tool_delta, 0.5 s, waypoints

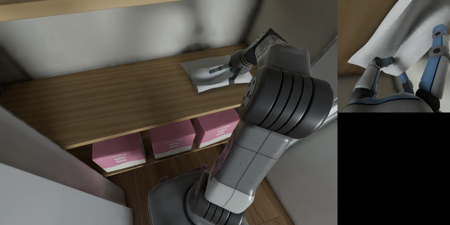R 263 425 526, -3 80 60, -22 -59 78, 1, tips 0 -6 122, 91 0 113, 0 9 122, -59 0 123. Camera 1338, 0 82 57, 100 0 0

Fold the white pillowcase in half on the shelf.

R501500499500500500499t500504498i500500501m500490495r500500500
